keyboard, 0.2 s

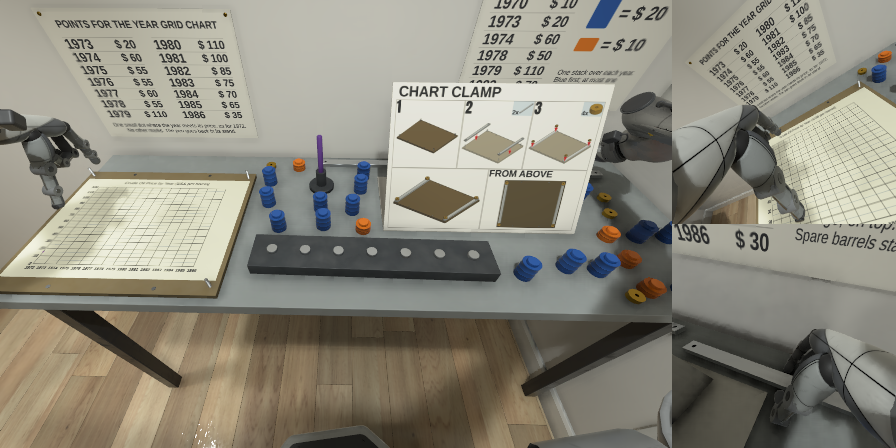R 547 491 633, -46 89 1, 0 -1 100, 18, tips 16 27 122, 17 76 124, 7 47 80, -11 43 71. L -463 332 416, 0 100 0, 11 0 -99, 74, tips 9 10 133, 16 -112 134, 6 -47 81, -11 -44 72. Base. Camera 1275, 0 74 68, 100 0 0

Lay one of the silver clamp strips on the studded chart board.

R> x6 thumb 0 2 0 index 1 -2 0
